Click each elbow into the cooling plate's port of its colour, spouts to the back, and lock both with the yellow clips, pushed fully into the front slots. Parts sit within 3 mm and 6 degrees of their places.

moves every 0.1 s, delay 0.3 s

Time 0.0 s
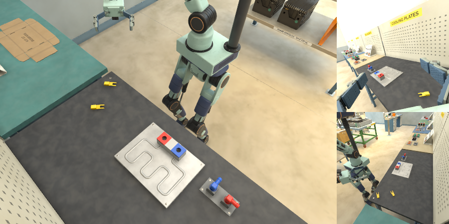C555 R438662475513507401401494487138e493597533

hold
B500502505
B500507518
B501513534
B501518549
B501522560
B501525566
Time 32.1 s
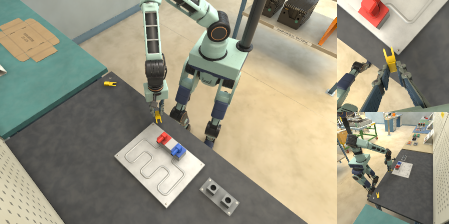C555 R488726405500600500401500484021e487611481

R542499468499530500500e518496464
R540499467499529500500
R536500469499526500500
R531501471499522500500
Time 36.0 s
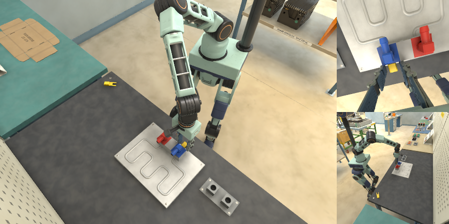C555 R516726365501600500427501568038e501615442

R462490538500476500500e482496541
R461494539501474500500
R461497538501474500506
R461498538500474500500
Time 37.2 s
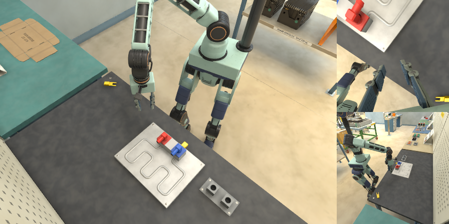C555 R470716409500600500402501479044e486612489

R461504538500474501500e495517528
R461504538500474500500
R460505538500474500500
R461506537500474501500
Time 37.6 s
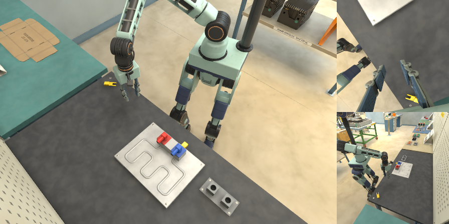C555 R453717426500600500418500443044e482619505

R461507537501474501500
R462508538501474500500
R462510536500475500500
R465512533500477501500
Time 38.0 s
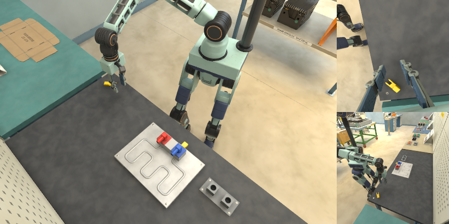C555 R435719443500600499447499415044e481628516

R471514528500481501500
R482514518500488501500
R492512508500495501500
R497507502501498501500
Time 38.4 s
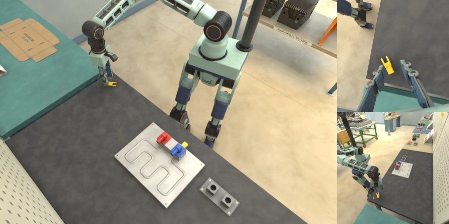C555 R419724459501600500481500402044e478637522

hold
hold
hold
hold
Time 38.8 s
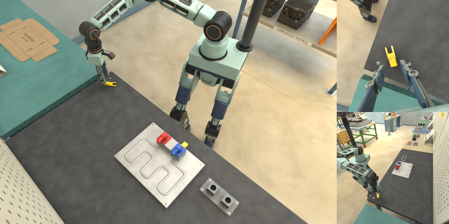C555 R413729464500600500493500400044e477641523

R500506499
R500513499
R500517499
R500517500500501500487e497513502
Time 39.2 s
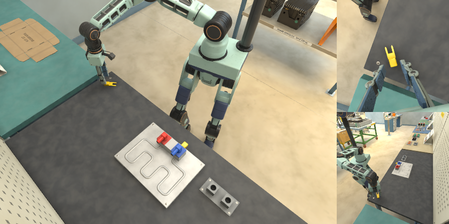C555 R413729464500600500493500400044e477641523

R500513500e498510502
R500508500
R500503500
hold
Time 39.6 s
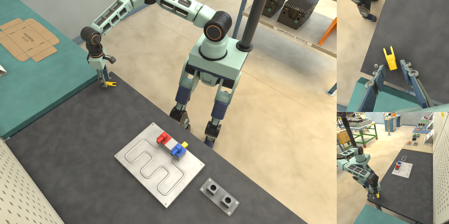C555 R413735464500600500493500400044e476645523

hold
R500500500500500500469
hold
hold
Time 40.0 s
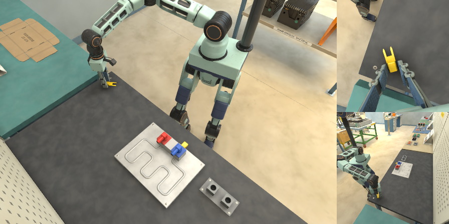C555 R414738464500600500492500400031e476646523

hold
hold
hold
R500492500
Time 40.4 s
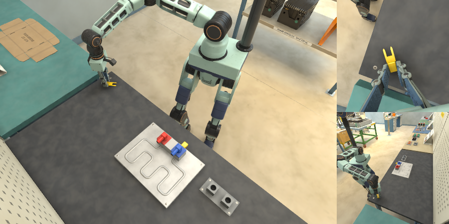C555 R414738464500600500492500400021e476646523

R500483500
R500476500
R500475500
R500484500
R500495500
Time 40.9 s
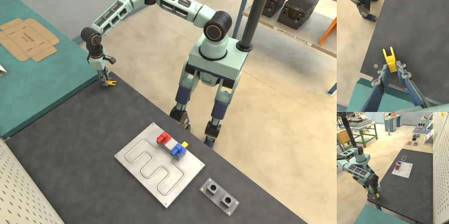C555 R414734464500600500492500400021e476644523

hold
R500500500
R502500499
R507500495500504500500
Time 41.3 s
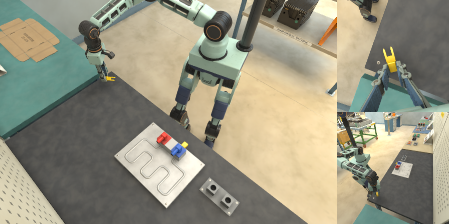C555 R414727464500600500492500400021e477641523

R515500489500510500500
R527500479500518500500
R536499472500525500500
R541499468500528500500
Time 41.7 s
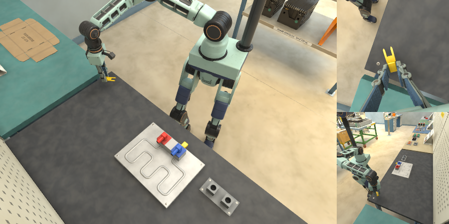C555 R415727463500600500490500401021e478640523

R543499467500529499500e504482490
R543499468499529499500e503484488
R544499468499529499500e504482484
R543499469500529500500e504481480
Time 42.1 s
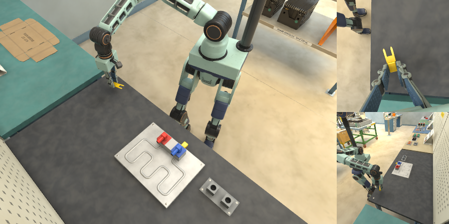C555 R429727452499600500457500410021e480633520

R543499468500529500500
R542499468500529499500
R543500468499530499500
R543499469499529500500
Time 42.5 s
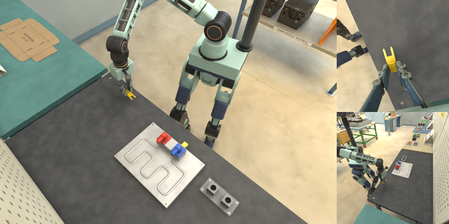C555 R449727438499600500422500437021e482624513

R544499469500529500500
R544499468500530499500e507486466
R543499468500529499500e508488465
R542499468500529500500e510487464
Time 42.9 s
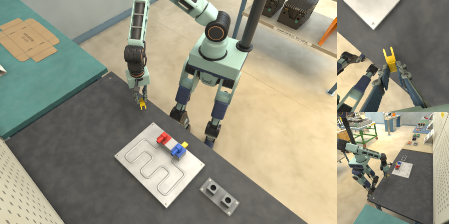C555 R467726424499600500403499476021e484616501

R542499468500529500500e512488463
R542499467499529500500e514490462
R541499468499529500500
R537500469500526500500
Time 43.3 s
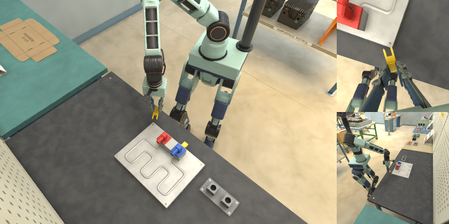C555 R487726410500600500402500520021e488609484

R531501472500521500500
R521502479499514500500
R511502486499507500500
hold
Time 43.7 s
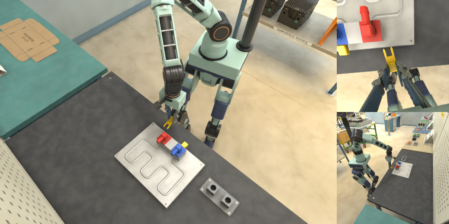C555 R504726396500600500419500558021e495605468

R500501498
hold
hold
R497500498
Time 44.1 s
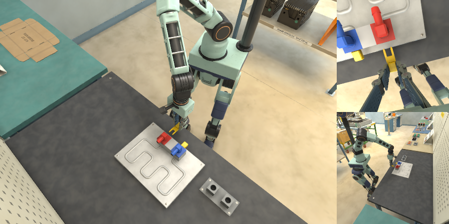C555 R511726389500600500427500569021e498606461

R494501496500500499500
R493501495
R494501495
R496501496
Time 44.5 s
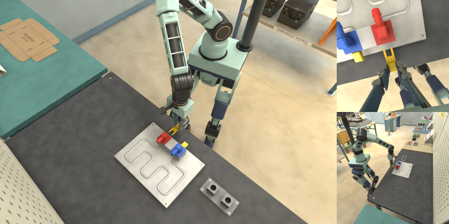C555 R510726388500600500427500568021e498606460

R497502497
R494501494
R492500492
R490499489
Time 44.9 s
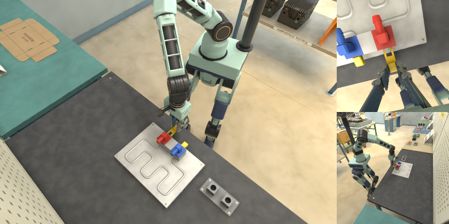C555 R508727386501600500427501569021e496608460

R488499486
R488499486
R491499490
R495499495
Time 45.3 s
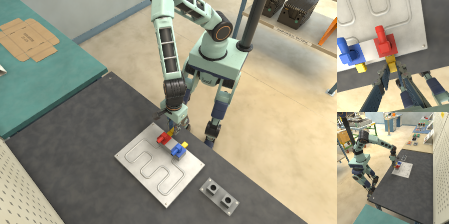C555 R504727383501600500427501569021e494611458

R496499497
hold
hold
R498499499500500501515
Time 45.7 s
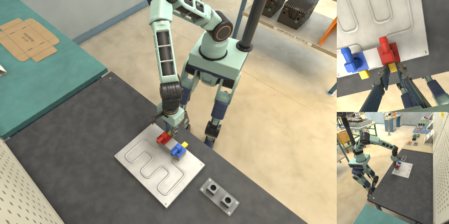C555 R501727379501600500427501568021e493613456

R499499499499500501517
hold
hold
hold
hold
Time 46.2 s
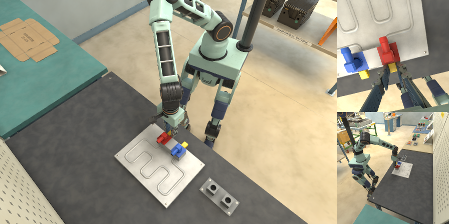C555 R501727379501600500427500568021e493613456

hold
hold
hold
R500493500
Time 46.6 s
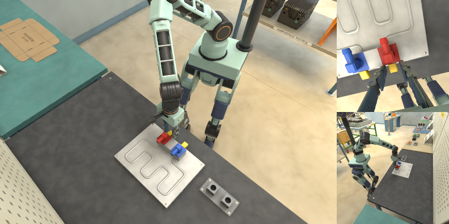C555 R501727379500600499427501568038e494613456

R500484500500500500506
R500471501
R500462501e506488512
R500461500
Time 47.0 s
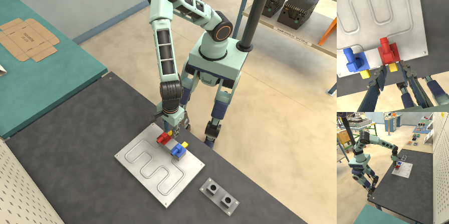C555 R501725379500600499427501568038e494612456

R500466500501500500500
R500475500
R500485500
R500493500
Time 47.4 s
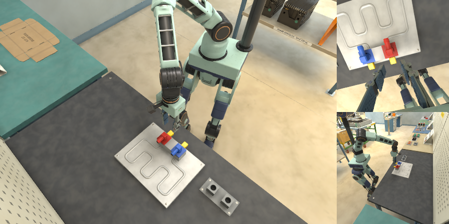C555 R501709379500600499427501569044e497607461

hold
hold
hold
hold
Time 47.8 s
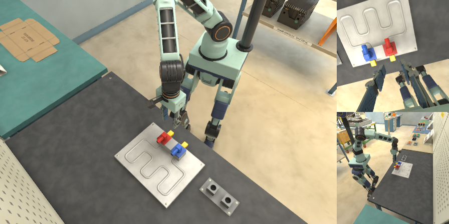C555 R501703379500600500427500569044e499604463

hold
hold
hold
hold
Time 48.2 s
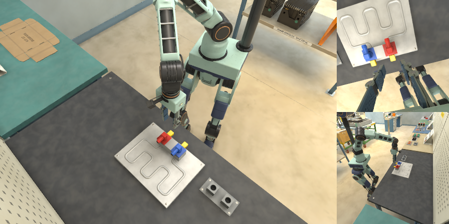C555 R501703379500600500427500569044e499604463

hold
hold
hold
hold
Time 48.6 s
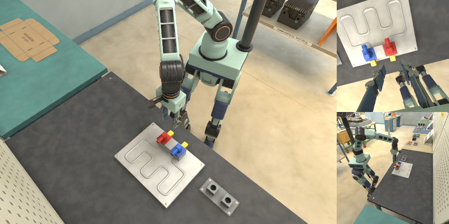C555 R501703379500600500427500569044e499604463

done
